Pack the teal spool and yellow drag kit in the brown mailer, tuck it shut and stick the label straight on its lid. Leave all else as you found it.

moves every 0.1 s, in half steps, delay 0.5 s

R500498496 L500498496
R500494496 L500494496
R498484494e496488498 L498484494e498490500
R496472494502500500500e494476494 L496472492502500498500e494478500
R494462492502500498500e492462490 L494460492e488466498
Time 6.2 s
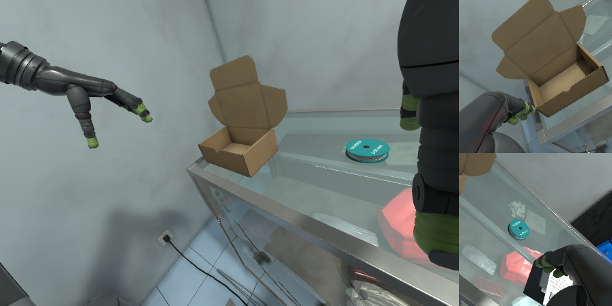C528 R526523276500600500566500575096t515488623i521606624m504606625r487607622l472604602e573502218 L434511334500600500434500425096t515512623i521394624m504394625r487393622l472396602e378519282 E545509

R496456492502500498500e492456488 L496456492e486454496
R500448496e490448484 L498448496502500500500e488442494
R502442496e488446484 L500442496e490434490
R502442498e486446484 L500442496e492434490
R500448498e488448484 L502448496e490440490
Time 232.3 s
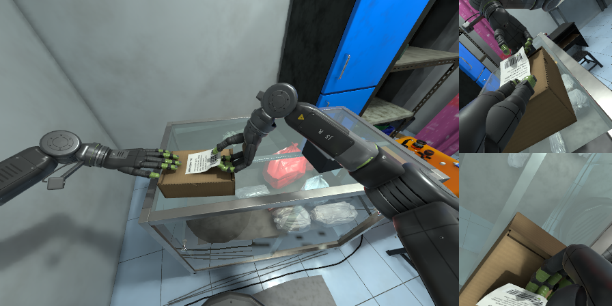C543 R491578333406534497534594493015t515532624i521561625m504564626r488562621l472564609e584567291 L437597328532595505407533486029t555396575i527356597m504349605r482355597l460377585e366562255 E508532

R492498499 L512494497
R494498498m500499500 L510496497
R496498498 L508496495
R498498498 L506498496
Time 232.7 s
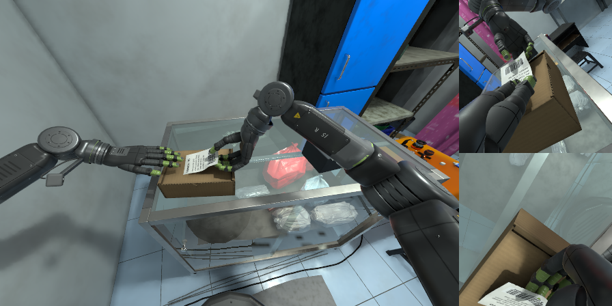C543 R489578334406534496534594493015t515532624i521561625m505563625r488562621l472564609e582566292 L439595328532595505406532486030t555396575i527356597m504346601r482355597l460377585e367563256 E508532

R500498498500498500500
Rm500500501
hold
hold
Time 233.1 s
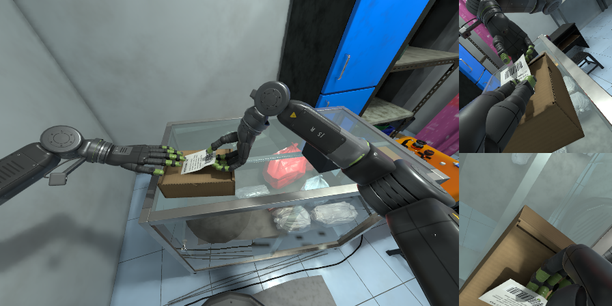C543 R487578334406534496534594494014t515532624i521561625m504562625r488562621l472564609e580566292 L441594328532595505406533486030t555396575i527356597m504347602r482355597l460377585e367564257 E508532

hold
hold
L504502498
Rm499499499 L504506500
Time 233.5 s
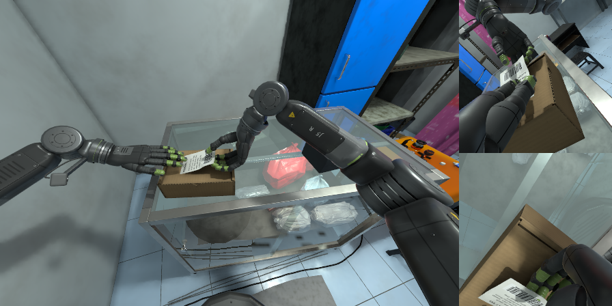C543 R486578334406534495534594494014t515532624i521561625m504561625r488562621l472564609e580566292 L442594328532595505406533486030t555396575i527356597m504347602r482355597l460377585e367564257 E508532

R500498498 L506510500
L504512502
R498496498 L504514500
R498496498m500501500 L504512500e500498504
R496498500m501501500 L504510498
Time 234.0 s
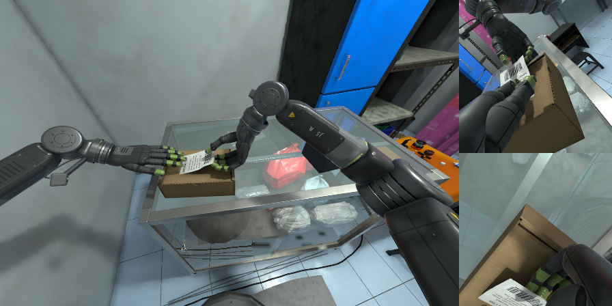C543 R486578334406534495534594494014t515532624i521561625m504561626r488562621l472564609e580566292 L442594328532595505406533486030t555396575i527356597m504347602r482355597l460377585e367564257 E508532

R498498500 L504508500
R498496500
R500498498 L502504498
hold
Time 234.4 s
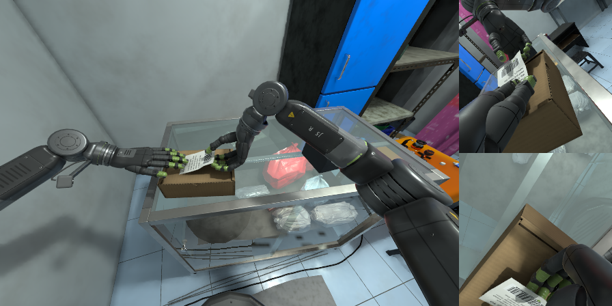C543 R486578334406534495534594494014t515532624i521561625m503560625r488562621l472564609e580565293 L443597328532595505406533486030t555396575i527356597m504347602r482355597l460377585e367565258 E508532

hold
hold
Rm500500501
L500502498m500501501
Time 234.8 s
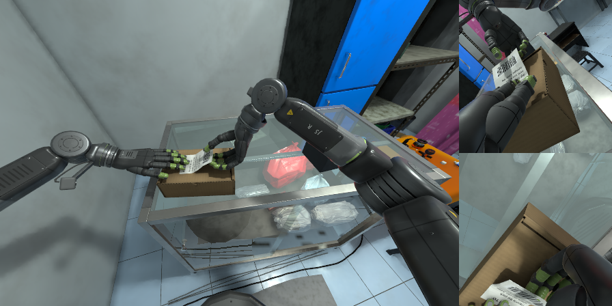C544 R484578331406534492535594495014t515532624i521561625m504561625r488562621l472564609e579566292 L443600324532595506407533484030t555396575i527356597m504346602r482355597l460377585e369565252 E508532

L500506498
L500508498
L500508498i500500499
Lm500503503r500501501
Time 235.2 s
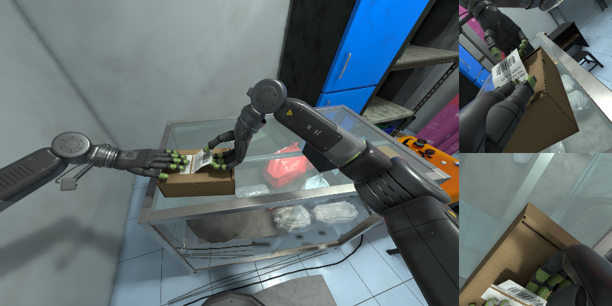C544 R484579331406534492535594495014t515532624i521561625m504561625r488562621l472564609e579566292 L443601324532594506407533484030t555396575i527356597m504346601r482355597l460377585e369565252 E508532

Li500501501
Rm499501499 L500506498m500504505r500502502
Lm500503504r500503503
L500506496i500502503m499504505r500503504
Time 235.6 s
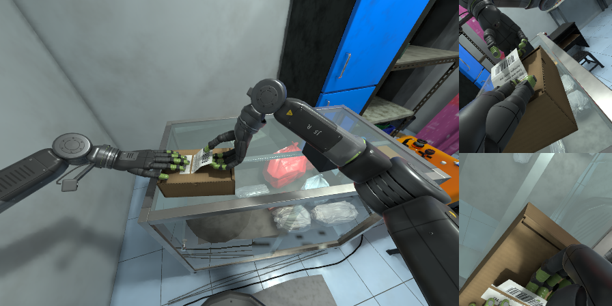C544 R484579331406534492535594495014t515532624i521561625m504561626r488562621l472564609e579566292 L442601324533594506407533484031t555396575i527356596m504345600r482354596l460377585e368566252 E508532

L500506496m499506507r500504504
Li500503503r500504505
L500508498i500503503m500507507r500505505
Rm501500501 Li500502502m500507508
